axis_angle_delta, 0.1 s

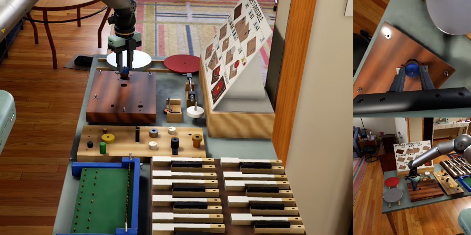R 460 437 852, 0 0 -100, 78 63 0, 30. Base. Camera 544 -1274 1673, 5 86 -51, 100 -3 5

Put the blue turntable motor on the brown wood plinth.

position: 0.0 0.0 -0.1; rotation: -0.79 0.04 -0.62 0.1; gripper: 0.0
base: 0.0 0.0 0.0
